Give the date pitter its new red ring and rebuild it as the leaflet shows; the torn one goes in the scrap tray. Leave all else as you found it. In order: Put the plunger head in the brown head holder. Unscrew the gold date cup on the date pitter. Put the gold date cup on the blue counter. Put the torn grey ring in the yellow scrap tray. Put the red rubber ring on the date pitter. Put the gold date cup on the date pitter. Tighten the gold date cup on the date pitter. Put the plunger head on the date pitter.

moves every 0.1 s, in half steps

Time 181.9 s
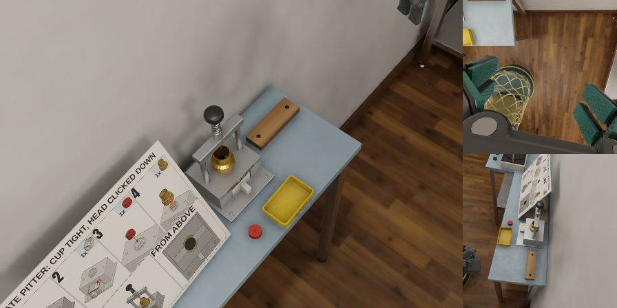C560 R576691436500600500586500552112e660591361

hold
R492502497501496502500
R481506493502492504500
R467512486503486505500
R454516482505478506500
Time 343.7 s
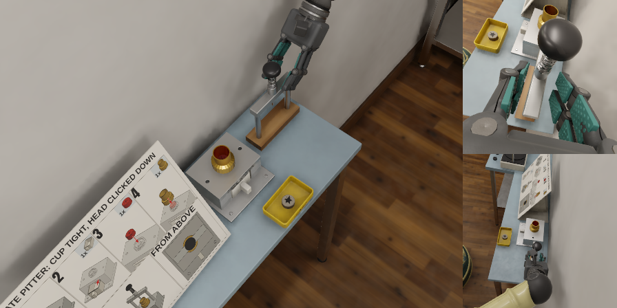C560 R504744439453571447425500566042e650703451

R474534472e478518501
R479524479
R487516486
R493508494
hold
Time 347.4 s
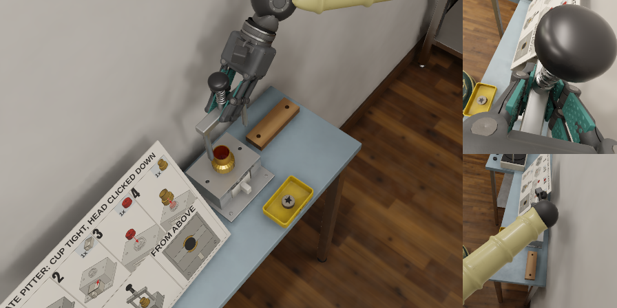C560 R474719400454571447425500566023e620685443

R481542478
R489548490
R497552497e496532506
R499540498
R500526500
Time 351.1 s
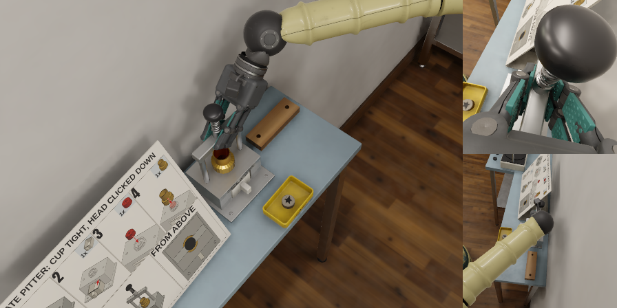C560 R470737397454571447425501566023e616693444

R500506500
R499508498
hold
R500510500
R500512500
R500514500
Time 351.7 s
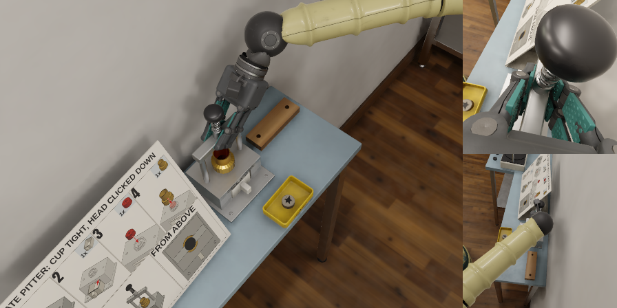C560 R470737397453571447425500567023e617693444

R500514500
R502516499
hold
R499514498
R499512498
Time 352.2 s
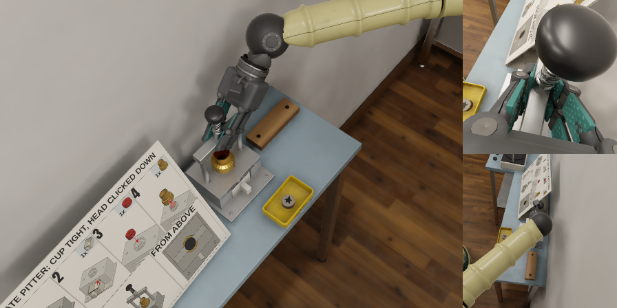C560 R470739397453570447425500567023e617694444

R499514498
R500516500
hold
hold
R498514501
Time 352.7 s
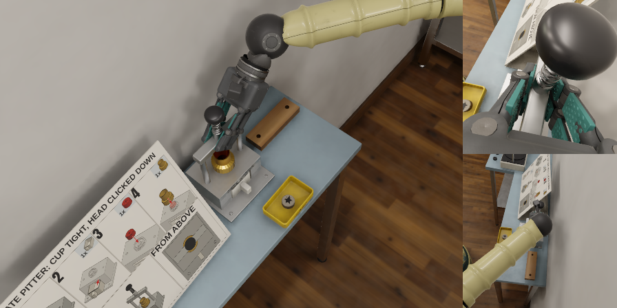C560 R470739397452570447425500567023e617694444

R498512501
R497510499
R499506498
R499504498
R499502498
R499500498
hold
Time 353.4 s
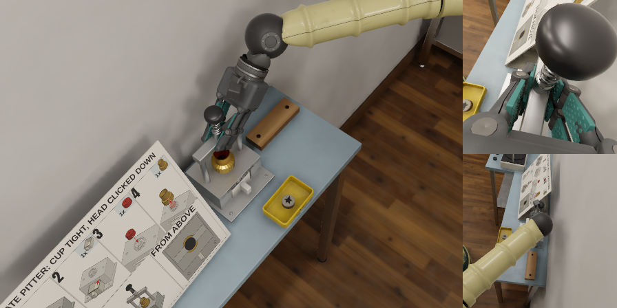C560 R470739397453570447425500567023e617694444

R499498498
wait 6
R499496498
hold
R499494498
hold
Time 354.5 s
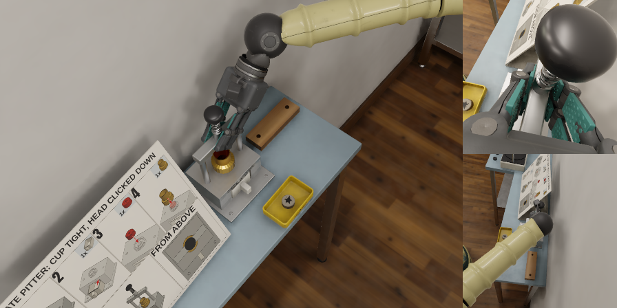C560 R470739397453571447425500567023e616693444

hold
R499498498500500500540
R499502498500500500540
R500502500500500500540
R501502502500500500530
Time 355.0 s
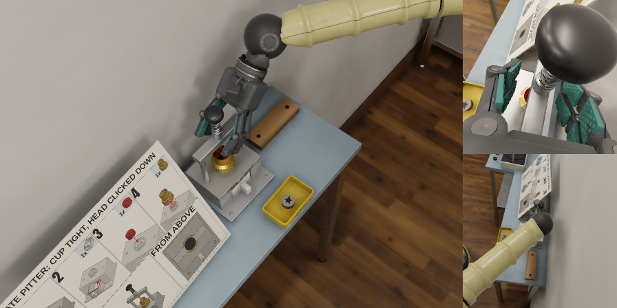C560 R470739397453571447425500566068e616693444

R504496505
R509488509
R515476517
R520466524e525494506
R527454529
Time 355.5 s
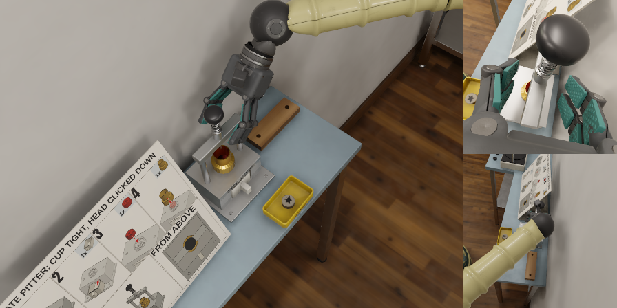C560 R474733402453571447425500567070e620692444

R534448535
R538442540
R542444538
R554452526e554486508
R569460510
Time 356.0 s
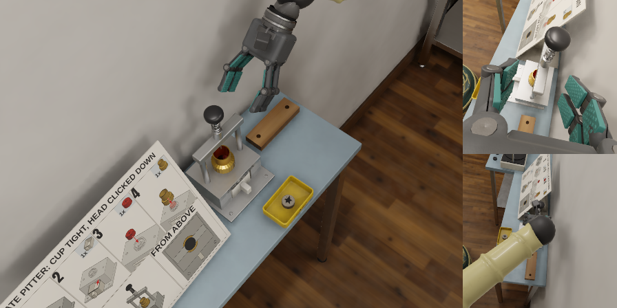C560 R487719410453571447425500567070e632686446

R581462504
R589462503e586488509
R590462500
R588464499
R572470498
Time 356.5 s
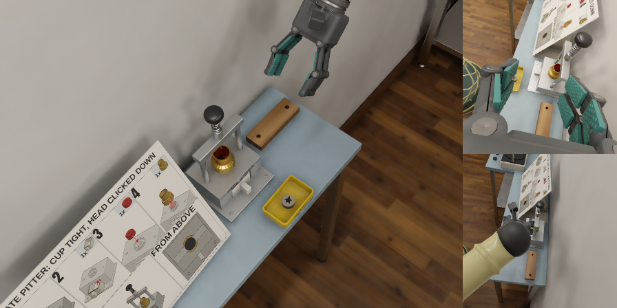C560 R510709411453571448426500567070e655682448

R552476498
R526486499
R508496498
hold
hold
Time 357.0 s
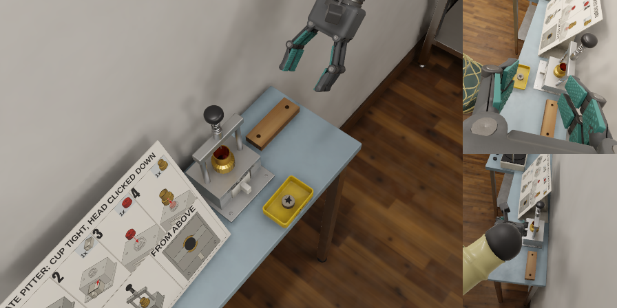C560 R515706411453571447425500567070e662681447

hold
hold
hold
hold
hold
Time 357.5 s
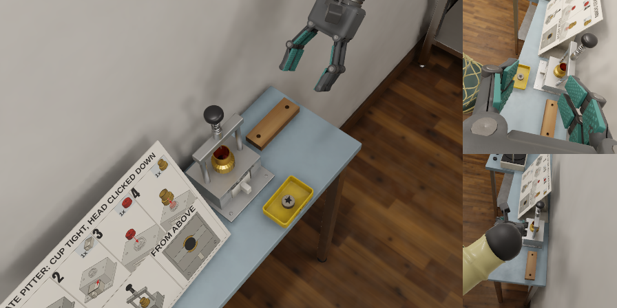C560 R516706411453571447425500566070e662681447

hold
hold
hold
hold
hold
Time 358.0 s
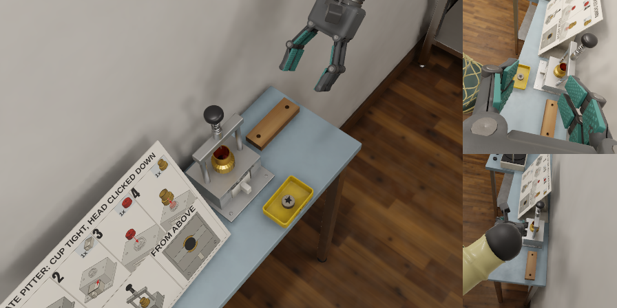C560 R516706411453571447425500566070e662681447

done
